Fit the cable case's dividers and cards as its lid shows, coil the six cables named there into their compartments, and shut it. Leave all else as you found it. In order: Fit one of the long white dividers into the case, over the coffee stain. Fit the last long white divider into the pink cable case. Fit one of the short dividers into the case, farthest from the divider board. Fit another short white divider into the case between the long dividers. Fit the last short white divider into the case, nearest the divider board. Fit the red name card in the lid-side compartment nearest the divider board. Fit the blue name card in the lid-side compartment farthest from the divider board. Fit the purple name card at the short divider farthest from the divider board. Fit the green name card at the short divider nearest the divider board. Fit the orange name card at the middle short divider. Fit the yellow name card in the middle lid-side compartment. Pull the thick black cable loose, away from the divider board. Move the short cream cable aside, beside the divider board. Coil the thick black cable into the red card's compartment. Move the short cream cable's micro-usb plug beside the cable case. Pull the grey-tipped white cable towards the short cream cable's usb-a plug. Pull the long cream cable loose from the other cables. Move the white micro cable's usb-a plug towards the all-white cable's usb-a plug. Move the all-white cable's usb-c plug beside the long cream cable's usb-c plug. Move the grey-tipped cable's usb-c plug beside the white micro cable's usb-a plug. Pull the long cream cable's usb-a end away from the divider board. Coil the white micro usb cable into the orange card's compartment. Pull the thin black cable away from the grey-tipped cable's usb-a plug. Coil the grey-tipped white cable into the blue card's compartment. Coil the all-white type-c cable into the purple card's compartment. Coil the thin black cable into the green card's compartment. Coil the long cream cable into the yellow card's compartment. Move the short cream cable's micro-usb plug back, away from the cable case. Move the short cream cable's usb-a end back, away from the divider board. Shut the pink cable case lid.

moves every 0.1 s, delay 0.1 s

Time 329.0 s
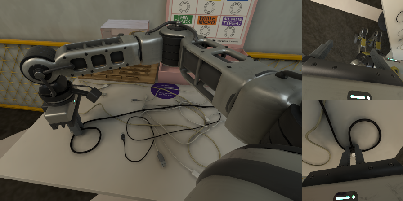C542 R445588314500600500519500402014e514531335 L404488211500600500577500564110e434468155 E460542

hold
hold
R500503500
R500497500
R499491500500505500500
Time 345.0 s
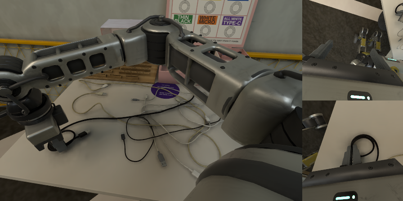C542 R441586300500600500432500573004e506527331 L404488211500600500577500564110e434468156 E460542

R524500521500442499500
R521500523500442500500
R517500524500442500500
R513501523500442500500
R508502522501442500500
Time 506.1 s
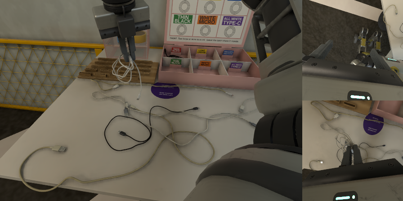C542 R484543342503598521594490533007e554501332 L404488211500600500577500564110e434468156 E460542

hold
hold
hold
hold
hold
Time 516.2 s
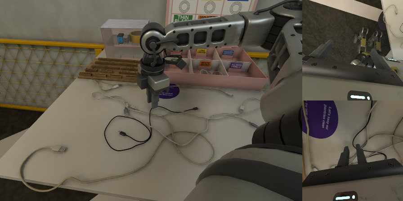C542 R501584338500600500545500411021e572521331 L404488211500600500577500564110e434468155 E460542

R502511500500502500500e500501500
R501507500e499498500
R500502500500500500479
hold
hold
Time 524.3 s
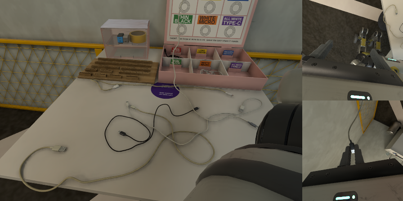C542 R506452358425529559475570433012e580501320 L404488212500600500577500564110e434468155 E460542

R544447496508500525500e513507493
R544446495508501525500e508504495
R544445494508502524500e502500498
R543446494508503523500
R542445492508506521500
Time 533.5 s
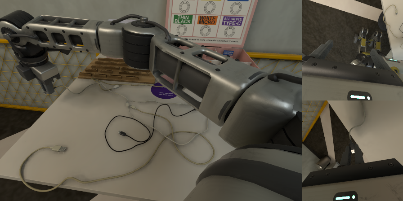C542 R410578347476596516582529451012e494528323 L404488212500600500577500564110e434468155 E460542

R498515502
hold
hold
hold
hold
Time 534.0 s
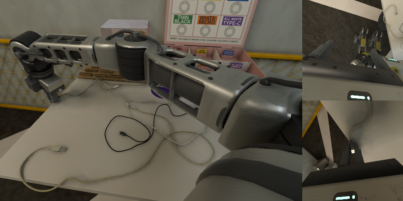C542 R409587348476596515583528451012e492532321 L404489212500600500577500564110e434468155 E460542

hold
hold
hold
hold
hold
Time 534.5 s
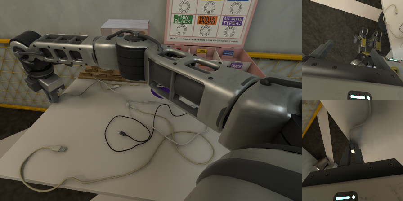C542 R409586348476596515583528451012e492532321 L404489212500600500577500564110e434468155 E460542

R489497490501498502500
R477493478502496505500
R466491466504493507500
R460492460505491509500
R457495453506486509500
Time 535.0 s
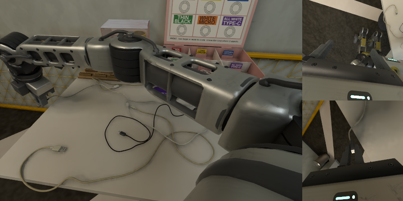C542 R401584340470594516583534457012e488532318 L404489212500600500577500564110e434468155 E460542

R460498452507480508500
R479499461511468499500
R501500473514457489500
R517500481514451482500
R524501483512448479500
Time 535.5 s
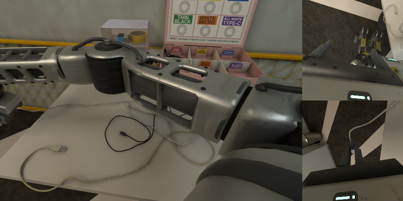C542 R387583319460591514592539507012e481532310 L404489212500600500577500564110e434468155 E460542

R530503486509447478500
R534505489506446479500
R538507493503446481500
R540507496502445484500
R542506501501444489500
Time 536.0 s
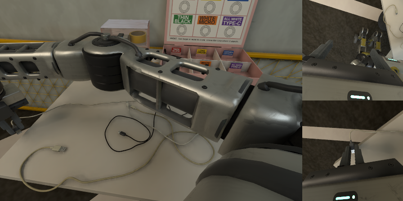C542 R403585312489599502550503586012e481530310 L404489212500600500577500564110e434468155 E460542

R544504505500442494500
R544502511500442497500
R543501515500442499500
R539500520500442500500
R535500524500442500500
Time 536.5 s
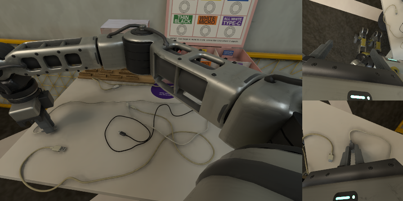C542 R425586316500600500450500587012e497530326 L404489212500600500577500564110e434468155 E460542

R530500527500442500500
R525500529500442500500
R520501530501442500500
R515501529501442500500
R510502527501442500500
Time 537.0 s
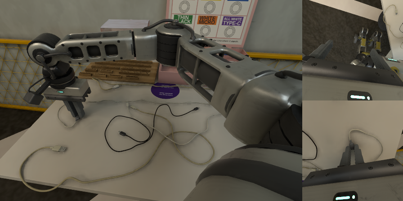C542 R441587330499600500400499499012e513530334 L404489212500600500577500564110e434468155 E460542

R506503523501442499500
R503504519501442499500
R501504514500444500500
R500503510500454500500
R500504507500467500500
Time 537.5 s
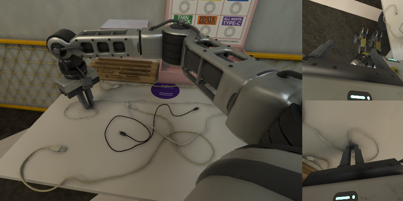C542 R444588341500600500451500413012e516531335 L404489212500600500577500564110e434468155 E460542

R499504504501482500500
hold
hold
R500504501500500500510
R500504501500500500509
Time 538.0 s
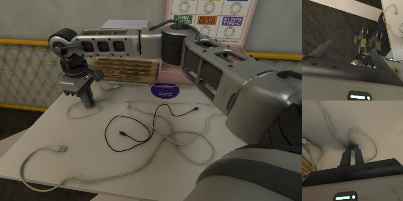C542 R444588343500600500480500402012e516531335 L404489212500600500577500564110e434468156 E460542

hold
R499502500
R499501500
R499496500
R500489500500504500500
R500484499500524500500
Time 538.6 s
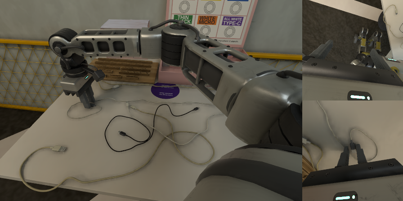C542 R444587343500600500480500402021e516531335 L404489212500600500577500564110e434468155 E460542

R500484499500545500540
R499490500500556500540
R498497501500558500540
R498500501500559500513e499497499
R498500501500559500500
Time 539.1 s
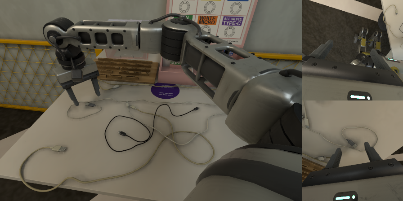C542 R444582343500600500418500442067e515528335 L404488212500600500577500564110e434468155 E460542

R498499501500558501500
R498500501500558501500
R499500501500558500500
R498500501499558500500
R498500501500558500500
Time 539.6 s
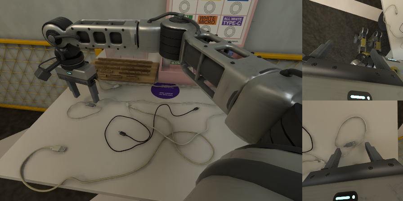C542 R443581343500600500410500544070e514527334 L404488212500600500577500564110e434468155 E460542

R498500500500558500500
R498500501500558500500
R498500501500559500500
R499500501500559500500e500495499
R499500501500558500500
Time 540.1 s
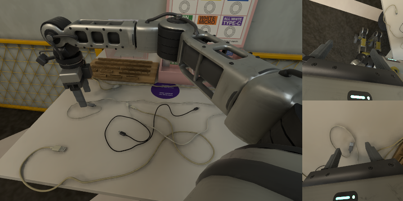C542 R442581344500600500495500600070e513527334 L404488212500600500577500564110e434468155 E460542

R499499501500558500500
R498499500500558500500
R498500501500558500500
R498500501500558500500
R498500501500558500500
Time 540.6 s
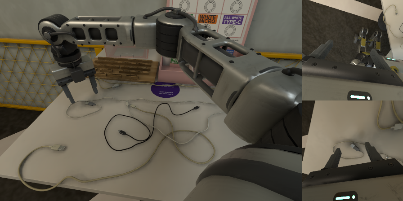C542 R441580344500600500585500553070e512525334 L404487212500600500577500564110e434468156 E460542

R498500500500558500500
R499500501500558500500
R499500501500559500500
R498500501500559500500
R498500501500558500500
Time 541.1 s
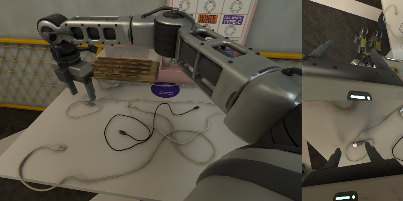C542 R440580345500600500588500452070e511524333 L404487212500600500577500564110e434468156 E460542

R499499501500558500500
R499499501500554500500
R499500500500535500500
hold
hold
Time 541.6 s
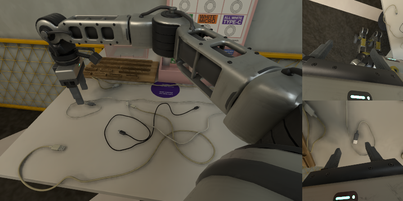C542 R439580345500600500513500401070e510524333 L404487212500600500577500564110e434468156 E460542

hold
R506504498500500501475
R512509496
R513512497
R509513498
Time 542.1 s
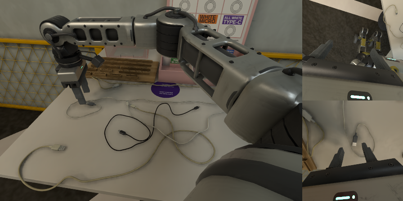C542 R442581344499600500512500401045e513525334 L404487212500600500577500564110e434468156 E460542

R504513498
R502511499
R501507500
R500503500500500500460
R500501500500500500460
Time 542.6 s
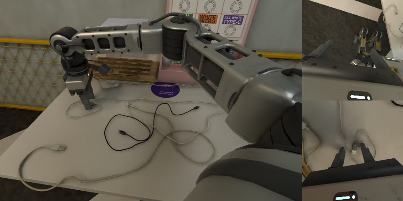C542 R444587344499600500512500401045e516527335 L404487212500600500577500564110e434468156 E460542

R500501500500500500466
R500501501
hold
hold
hold
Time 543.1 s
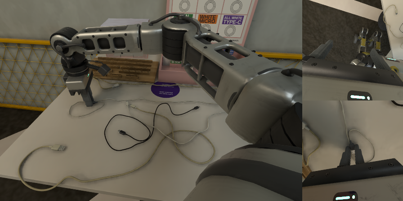C542 R444587344499600500512500401013e516527335 L404487212500600500577500564110e434468156 E460542

hold
hold
hold
hold
hold
hold
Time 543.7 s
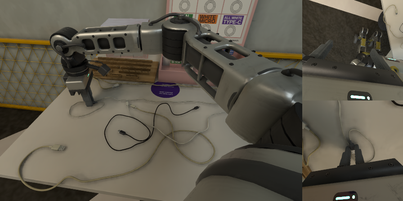C542 R444587344499600500512500401013e516527335 L404487212500600500577500564110e434468156 E460542

hold
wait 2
R497500500500498500500
R483499501503489502500
R466496502507477505500
R447493503511465508500
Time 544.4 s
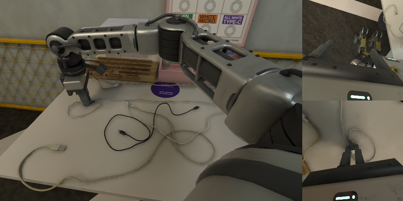C542 R440587344498600503522503403013e514527334 L404487212500600500577500564110e434468156 E460542

R435491503514456509500
R431491502515451509500
R437492499514449507500
R463496492511446499500
R490501484508444491500
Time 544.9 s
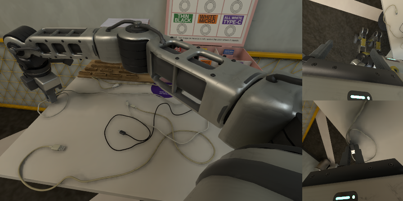C542 R408583344477596514585527454013e493528323 L404487212500600500577500564110e434468156 E460542

R508504481505443487500
R517505479503443485500
R523504479501443485500
R527502480500442487500
R532501484500441491500
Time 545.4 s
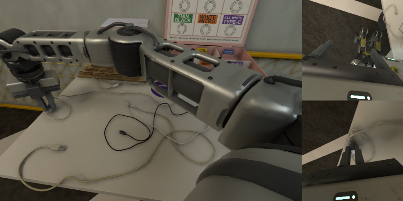C542 R415585334493600503584505553013e490528319 L404487212500600500577500564110e434468156 E460542

R536501487500441494500
R538500491500441497500
R539500494500441498500
R540500500500441499500
R539500504500441500500
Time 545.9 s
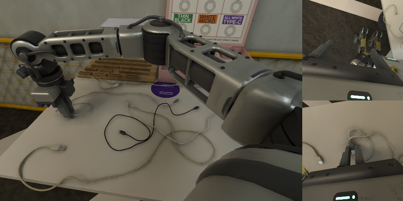C542 R434585329499600501492499600013e505528330 L404487212500600500577500564110e434468156 E460542

R537500510499441500500e536496514
R535500514500441499500
R531500519500441500500
R527502522500440500500
R522501524501440500500
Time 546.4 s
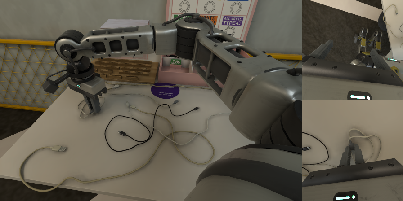C542 R453586336499600500409499540013e524528337 L404488211500600500577500564110e434468155 E460542

R517501523501441500500
R511502522501441500500
R507503521501440500500
R503504518501440500500
R501504514500443500500
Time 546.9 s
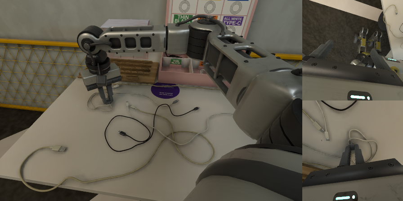C542 R460587347499600500422499438014e532529339 L404488212500600500577500564110e434468155 E460542

R499503509500453500500
R499501505501466500500
R499501502501481500500
hold
hold
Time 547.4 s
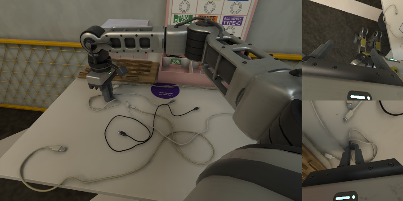C542 R460588351499600500474500404014e531530338 L404488212500600500577500564110e434468156 E460542

hold
R500500500500500500510
R500500500500500500509
hold
hold
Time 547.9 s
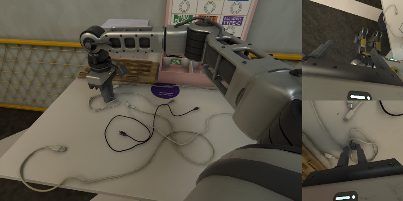C542 R460588351500600500474500403022e531530338 L404488212500600500577500564110e434468155 E460542

hold
R500495500
R500488500500502500500
R500484500500519500500e499490500
R500485500500541500540e499490500
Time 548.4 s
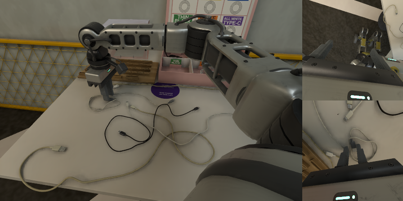C542 R460585351500600500470500405022e531529338 L404488212500600500577500564110e434468155 E460542

R499490501500555500540e498494500
R499496501499558500540e498497500 Le500500499
R499499501499558500515
R499500501499558500500
R498500501500558500500
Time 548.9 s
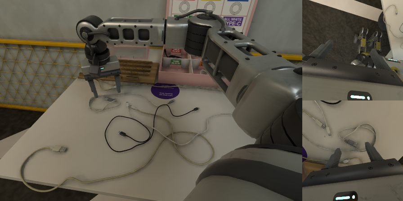C542 R459582351500600500404499473070e530527338 L404489211500600500577500564110e434468155 E460542

R498500501500558500500
R498500501500558500500
R499500501499558500500
R499500501499558500500e497498500
R499500501500559500500
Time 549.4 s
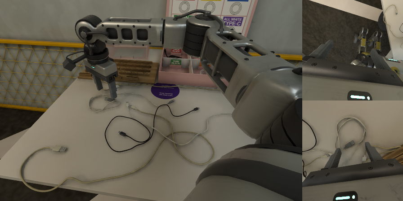C542 R458582352499600500429500571070e530527338 L404489212500600500577500564110e434468155 E460542

R498500501500559500500
R499500501500558500500
R499499501499558500500
R499499501499558500500e499495499
R498500501500558500500
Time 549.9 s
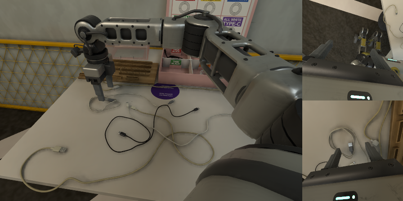C542 R458582352499600499528501596070e529527338 L404489211500600500577500564110e434468155 E460542

R498499501500558500500
R498499500499558500500
R499500501499558500500
R499500501500558499500
R499500501500558499500
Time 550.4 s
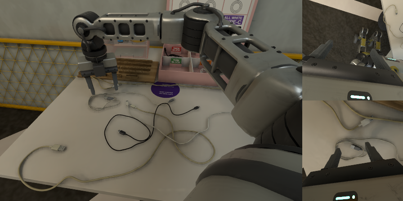C542 R457580353499600500597501523070e528523338 L404487212500600500577500564110e434468156 E460542

R498500501500558500500
R498500501499559500500
R499500501499559500500
R499500501500558500500
R499499501500558500500
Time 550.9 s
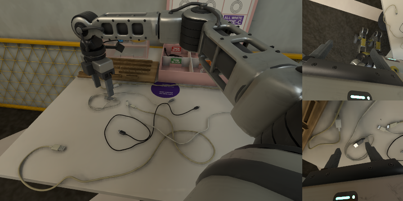C542 R456580353500600499567500426070e527523338 L404487212500600500577500564110e434468156 E460542

R498499501500556500500
R499500501500539500500e497496500
R500500500500517500500
R500500500
hold
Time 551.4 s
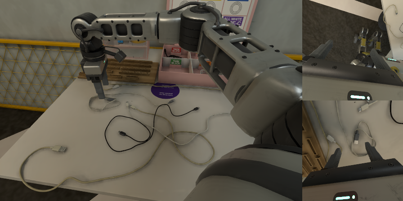C542 R456581354499600500506500400070e526523337 L404488211500600500577500564110e434468156 E460542

R500501500500499500482
R504504498
R509509497
R510512498499500499500
R507512498
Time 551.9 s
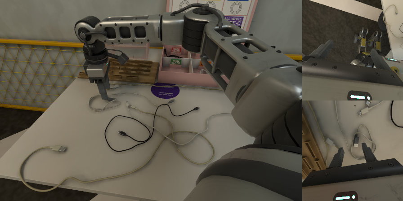C542 R458584353500600500507500400052e528524338 L404488211500600500577500564110e434468155 E460542

R503512499
R501511500
R500507500
R500503500500500500460
R500501500500500500460
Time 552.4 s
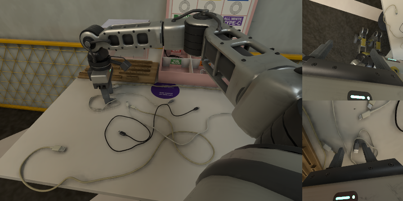C542 R459588353500600499507499400052e529526338 L404488212500600500577500564110e434468155 E460542

R500501499500500500460
hold
hold
hold
hold
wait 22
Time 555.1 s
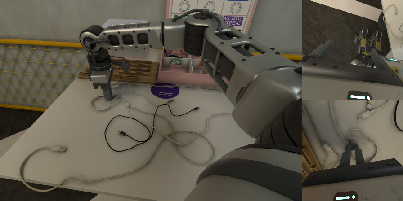C542 R459588352500600500507500400014e529526338 L404488212500600500577500564110e434468156 E460542

hold
hold
hold
hold
hold
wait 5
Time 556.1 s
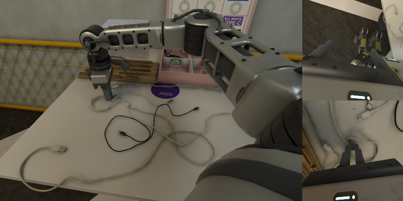C542 R459588352500600500507500400014e529526338 L404488212500600500577500564110e434468156 E460542

hold
hold
hold
hold
hold
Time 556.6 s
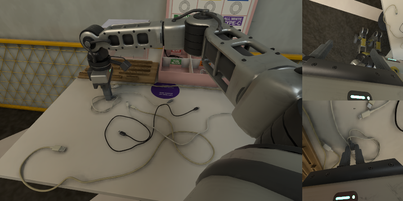C542 R459588353500600500507500400014e529526338 L404488212500600500577500564110e434468155 E460542

hold
hold
hold
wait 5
R500502500
R488501499501493501500
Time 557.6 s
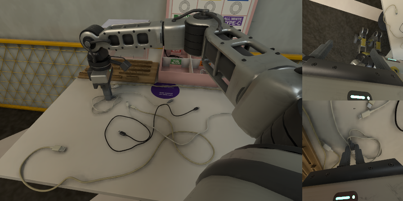C542 R459588353500600500507500400014e529526338 L404488212500600500577500564110e434468155 E460542

R473501497503483502500
R454500494506473503500
R440498493508465504500
R432497492509460505500
R430496491508458506500
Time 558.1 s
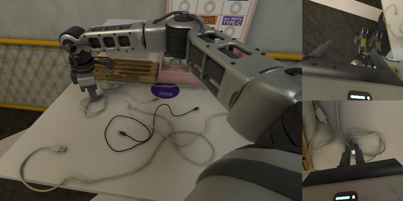C542 R442588351495600506541507409014e515527335 L404488212500600500577500564110e434468155 E460542

R437497490508455504500
R448497488507452502500
R471498485505449497500
R494499483504446492500
R509500482501445490500
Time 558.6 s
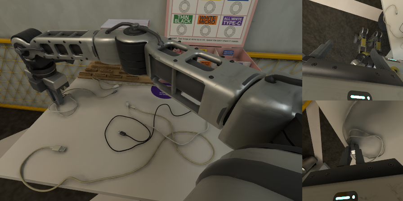C542 R414587345486599508594516471014e492529321 L404488212500600500577500564110e434468156 E460542

R516499480499444489500
R521499481499444490500
R525499483499443494500
R529500486499443497500
R532500489500443499500
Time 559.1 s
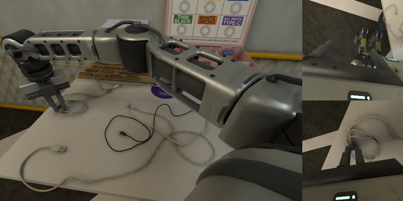C542 R422586335499600500574501567014e495528324 L404488212500600500577500564110e434468155 E460542

R534500493500443499500
R535500497500443499500
R535500501499443500500
R534500505499443500500
R532500510500443500500e530496510
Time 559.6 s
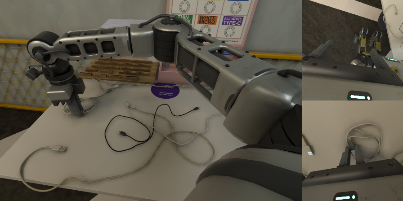C542 R440586332500600500479500598014e513528334 L404488212500600500577500564110e434468155 E460542

R530500515500443500500
R526500518500443500500
R523500521500443500500
R518501522500442500500
R513501523500442500500
